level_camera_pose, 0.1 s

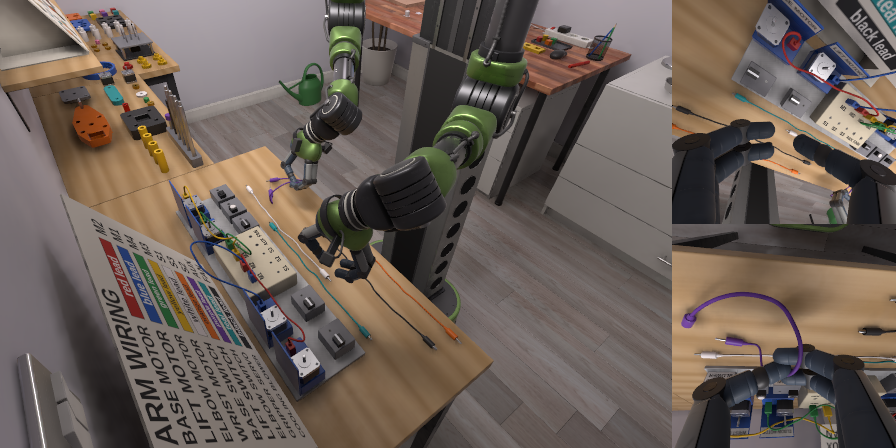R -98 640 797, -30 90 -30, 72 1 -70, 0, tips 0 -2 127, 12 -1 129, -12 3 129. L 4 523 434, -15 98 9, -89 -18 42, 17, tips 0 18 130, 12 -17 130, -12 -16 130. Base. Camera 1502, 1 70 72, 100 -2 0
R476660449470590470572501430000t500500500i500500500m500500500 L501631359485598509411482542017t500500500i500500500m500500500 B500500500

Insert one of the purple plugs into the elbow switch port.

R480666445470591470572500430000t500513490i500489493m500487492 L501631359485598509411482542018m500500499
